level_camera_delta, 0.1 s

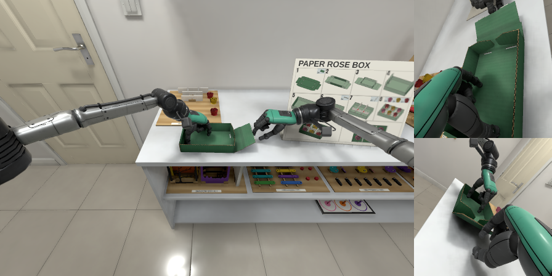R 195 375 430, -48 87 7, -87 -49 13, 9, tips 15 29 125, 15 62 125, 6 43 74, -10 40 66, -21 39 60. L -33 396 442, -2 100 5, -83 1 -55, 53, tips 15 0 124, 15 -93 126, 7 -43 74, -10 -41 66, -22 -39 60. Base. Head 0 27. Camera 1192, 0 67 74, 100 0 0

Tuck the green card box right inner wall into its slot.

R483498501500497500501t500500500i500502500m500500500r500500501l500500500 L499510499500500498487t504497501i500501500l500500500 B500500500 E500499
